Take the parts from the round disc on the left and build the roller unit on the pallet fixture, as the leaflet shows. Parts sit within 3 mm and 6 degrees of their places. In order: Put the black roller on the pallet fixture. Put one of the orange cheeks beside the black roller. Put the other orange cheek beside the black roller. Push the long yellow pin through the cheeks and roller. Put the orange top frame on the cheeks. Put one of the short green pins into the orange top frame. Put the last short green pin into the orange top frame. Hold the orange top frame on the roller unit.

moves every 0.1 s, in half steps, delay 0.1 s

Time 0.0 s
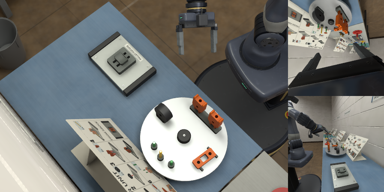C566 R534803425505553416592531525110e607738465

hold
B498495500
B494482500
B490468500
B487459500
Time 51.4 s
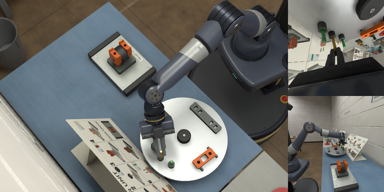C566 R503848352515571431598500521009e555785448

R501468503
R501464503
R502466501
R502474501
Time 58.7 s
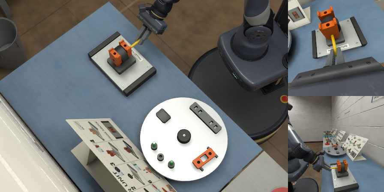C566 R481858468447571453433500575009e579765490

R477500480
R477500480
R479500481
R481500482
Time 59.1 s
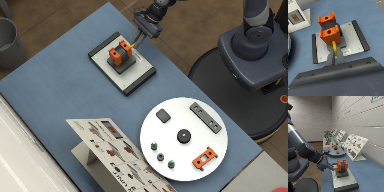C566 R476858463447571453433500575009e574766489

R485500486
R492500490
R498500496
hold
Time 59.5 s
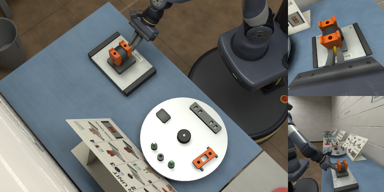C566 R473858461447571453434500575009e572767488

R500500500
hold
R500500500500500500510
hold
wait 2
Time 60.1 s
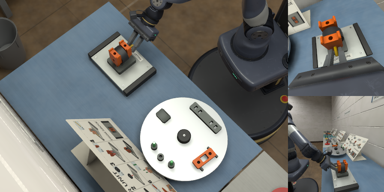C566 R473858461447571453433500575019e572767488

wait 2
R506498506
R512498512
R521498519
R527498525
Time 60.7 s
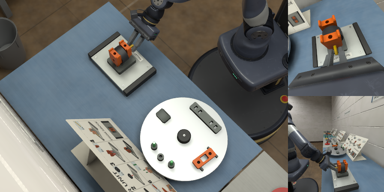C566 R475858463447571453433500575019e574766489

R522498522
R514500513
R508498507
hold
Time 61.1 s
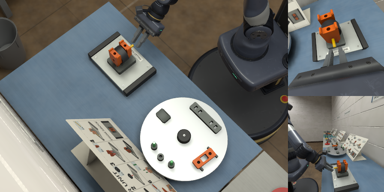C566 R479858467447571453434500575019e577765490

hold
R500500500500498500481
hold
hold
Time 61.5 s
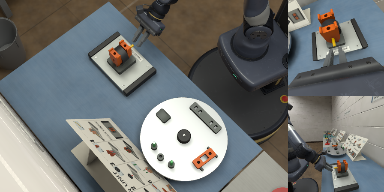C566 R479858467448571452433500574009e577765490

hold
R500500500
R497500498
R494500494
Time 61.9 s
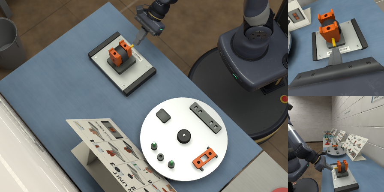C566 R479858467448571452433500574000e576765490

R489498491
R486498487
R483500485
R483500485
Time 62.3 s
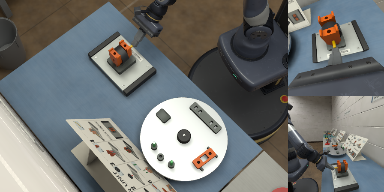C566 R477857465448571453433500574000e575766489

R488500488
R494498494
R497498498
hold
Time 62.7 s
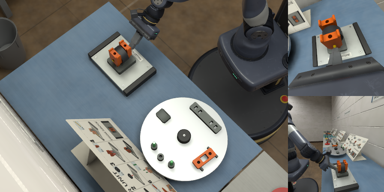C566 R474858462448571453433500574000e573767489

hold
hold
R511496509
R520490517
R529484526
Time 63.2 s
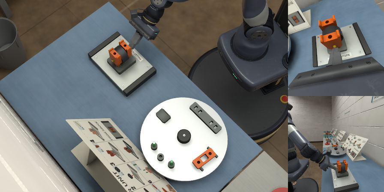C566 R475857463448571452433500574000e575766489

R535482527
R532486512
R526492487503502499540
R527496462502502497540
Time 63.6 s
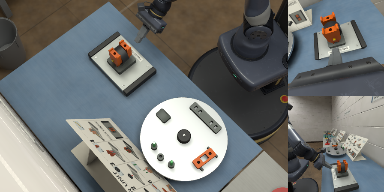C566 R482854467447571453433500574000e582764489

R532494442501500498540
R541496422501500498536
R546494409502502497500
R548494406502502497500
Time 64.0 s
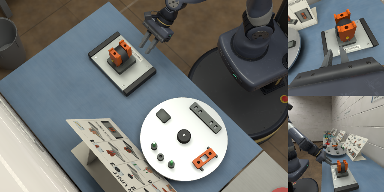C566 R488853455448572454434500575030e588763487

R549494404502502497500
R549496404
R548494403502502497500
R550494402
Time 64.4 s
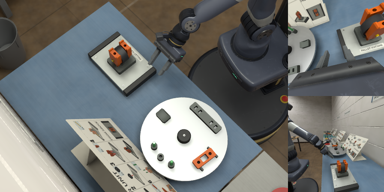C566 R501852431449574457435499576048e595763485

R550494402500500496500
R550496402500502496500
R550496402500502496500
R550496402500502496500
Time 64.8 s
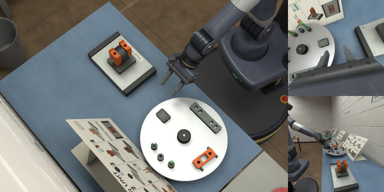C566 R512851409450576459437499577048e594763482

R549496404502502497500
R549496404502502497500
R550496402500502496500
R549496404500500496500
